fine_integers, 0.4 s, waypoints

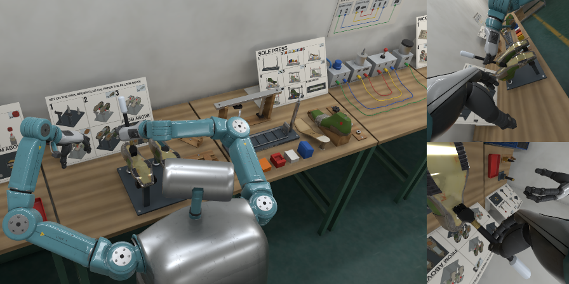R 603 45 277, 86 -19 -48, 13 98 -15, 9, tips 15 33 124, 21 58 125, 4 57 126. L 515 259 292, 0 0 -100, -42 91 0, 85, tips 15 3 125, 21 -97 125, 4 -97 125. Base. Camera -572 400 1433, 60 -38 -70, -45 -89 9
60300,4537,27680,375,20742,-2388,924,1496,3292,12427,2092,5752,12512,419,5681,12576,51463,25949,29250,6731,-30674,-30,8524,1535,306,12457,2077,-9690,12538,356,-9747,12518,0,0,0

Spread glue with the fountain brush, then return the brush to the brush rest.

58807,4526,27839,352,20781,-2410,0,1618,4897,11926,2073,4819,12137,460,4917,12211,51457,25951,29244,6731,-30674,-31,8526,1527,307,12454,2070,-9670,12541,363,-9761,12504,-8,-1,-1
